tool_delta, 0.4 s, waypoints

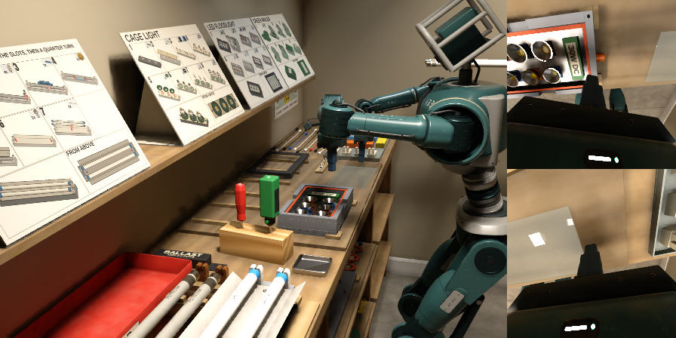R 418 631 2210, -1 100 0, 36 1 93, 0. L 244 538 1792, 0 100 -1, 62 1 79, 0. Base. Camera 675, -1 29 96, 100 2 0

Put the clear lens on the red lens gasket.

R501500506500500500500 L527603551499500477500 B500500500
